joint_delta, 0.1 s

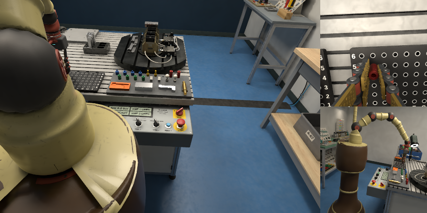R joints -12 48 24 66 0 41 26, 721 149 955, 0 0 -100, -23 -97 0, 16. Torso joints 410. Base. Camera -250 -154 1505, 72 -18 -67, -21 -98 4

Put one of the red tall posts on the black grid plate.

R500502501500500498500484 B500500500
